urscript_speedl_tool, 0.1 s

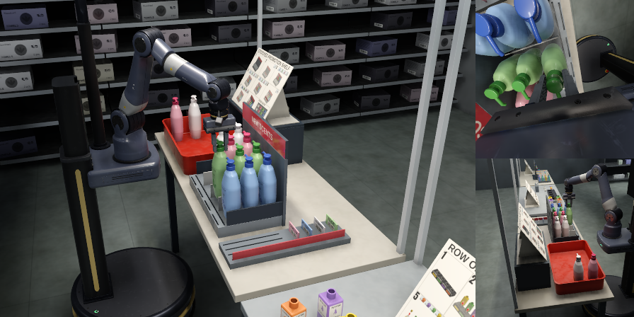R -72 740 1662, 0 100 0, -95 1 -32, 31. Base. Camera 1799, 0 43 90, 100 1 0

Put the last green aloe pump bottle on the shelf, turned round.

speedl(in_tool([0.004, -0.007, 0.055, 0.00, 0.00, 0.04]), a=5)
rq_move(218)
set_base([0.000, 0.000, 0.00])
